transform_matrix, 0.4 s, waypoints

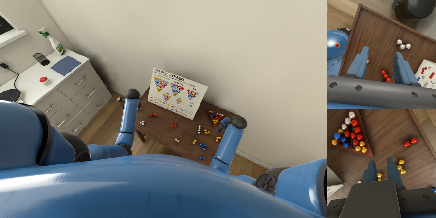R 436 -363 113, 27 -11 -96, -71 -70 -12, 24. L 468 281 122, 5 18 -98, 99 -13 3, 49. Base. Head 9 62. Camera 94 10 903, 47 7 -88, 15 -99 0
right matrix: 0.652 -0.709 0.269 0.436 -0.710 -0.695 -0.112 -0.363 0.266 -0.118 -0.957 0.113; gripper: 0.024
left matrix: 0.127 0.990 0.054 0.468 0.975 -0.134 0.175 0.281 0.181 0.031 -0.983 0.122; gripper: 0.049
base: 0.000 0.000 0.000
head: 0.150 1.078

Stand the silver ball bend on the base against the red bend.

right matrix: 0.652 -0.710 0.267 0.435 -0.711 -0.694 -0.109 -0.363 0.263 -0.119 -0.958 0.113
left matrix: -0.106 0.994 0.001 0.546 0.994 0.106 0.001 0.272 0.001 0.001 -1.000 0.067
